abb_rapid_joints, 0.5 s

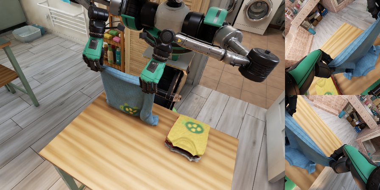R joints 130 67 -111 130 86 -74 52, 411 -182 262, -21 -4 -98, 96 19 -21, 0, tips 16 45 122, 22 57 126, 4 55 124, -12 50 122, -28 52 109. L joints 99 45 -81 125 75 -89 69, 407 61 252, -22 3 -98, -96 19 22, 0, tips 17 -48 121, 20 -60 126, 4 -56 124, -13 -53 122, -27 -55 110. Torso joints 245. Base. Camera 922 263 745, -65 -29 -70, -46 89 6
T_ROB_R: MoveAbsJ [129.8,67.4,-110.6,130.1,86.3,-74.0,51.8], vmax, fine, tool0;
T_ROB_R: g_MoveTo 0.0;
T_ROB_R: Set_thumb [16.1,45.0,121.7];
T_ROB_R: Set_index [22.3,56.7,125.9];
T_ROB_R: Set_middle [4.0,55.0,124.3];
T_ROB_R: Set_ring [-12.2,50.2,121.8];
T_ROB_R: Set_little [-28.1,51.5,109.2];
T_ROB_L: MoveAbsJ [99.3,44.5,-80.7,125.3,74.9,-88.8,68.8], vmax, fine, tool0;
T_ROB_L: g_MoveTo 0.0;
T_ROB_L: Set_thumb [17.0,-47.9,120.5];
T_ROB_L: Set_index [20.1,-60.1,125.6];
T_ROB_L: Set_middle [4.0,-55.6,123.8];
T_ROB_L: Set_ring [-12.5,-52.6,122.0];
T_ROB_L: Set_little [-27.0,-54.8,109.6];
Set_torso [244.5];
Set_base [0.0,0.0,0.0];

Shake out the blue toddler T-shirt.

T_ROB_R: MoveAbsJ [122.1,61.8,-114.9,121.3,77.0,-64.3,52.7], vmax, fine, tool0;
T_ROB_R: Set_thumb [17.6,61.1,114.1];
T_ROB_R: Set_index [20.2,41.3,119.5];
T_ROB_R: Set_middle [4.0,50.1,122.3];
T_ROB_R: Set_ring [-12.2,50.8,121.9];
T_ROB_R: Set_little [-28.0,52.0,109.2];
T_ROB_L: MoveAbsJ [93.6,42.1,-85.6,116.6,64.2,-81.1,65.8], vmax, fine, tool0;
T_ROB_L: Set_thumb [17.8,-60.3,114.3];
T_ROB_L: Set_index [20.0,-45.2,120.0];
T_ROB_L: Set_middle [4.4,-52.2,122.0];
T_ROB_L: Set_ring [-12.5,-52.5,122.0];
Set_torso [245.5];
Set_base [-0.1,-0.2,0.0];
